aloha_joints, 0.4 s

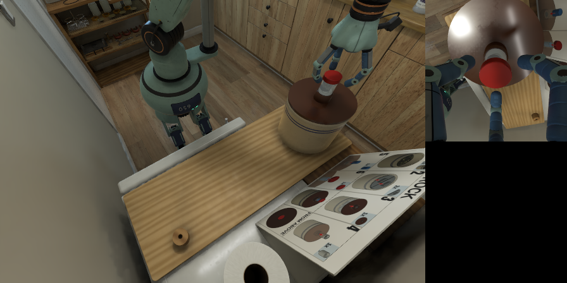R joints -34 28 67 -4 79 79, 475 311 280, 0 0 -100, 71 -71 0, 64, tips 0 -40 147, 35 20 146, -35 20 146. Torso joints 278. Base. Camera 732 -158 647, -52 20 -83, 46 88 -8
[-0.592, 0.486, 1.169, -0.073, 1.373, 1.386, 0.45, 0.000, -0.040, 0.147, 0.035, 0.020, 0.146, -0.035, 0.020, 0.146, 0.278, 0.000, 0.000, 0.000]

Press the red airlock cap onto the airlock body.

[-0.592, 0.470, 1.102, -0.071, 1.457, 1.380, 0.45, 0.000, -0.040, 0.147, 0.035, 0.020, 0.146, -0.035, 0.020, 0.147, 0.278, 0.000, 0.000, 0.000]
